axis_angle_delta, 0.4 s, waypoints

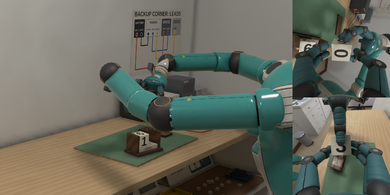R 546 -193 180, 20 84 -51, 97 -26 -5, 40, tips 0 -29 145, 12 28 146, -12 28 147. L 552 -168 184, -24 -81 -53, -8 -53 84, 61, tips 0 40 145, 12 -38 146, -12 -38 146. Camera 208 1465 564, 19 -96 -21, -98 -20 5

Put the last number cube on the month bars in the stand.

right position: 0.0 0.0 0.0; gripper: 2.5; thumb: 0.0 1.4 -0.4; index: 0.0 -1.2 -0.3; middle: 0.0 -1.2 -0.3
left position: -0.1 -0.2 -0.2; rotation: -0.14 -0.47 0.87 0.1; gripper: 4.4; thumb: 0.0 -1.0 0.0; index: 0.0 1.0 0.0; middle: 0.0 1.0 0.0
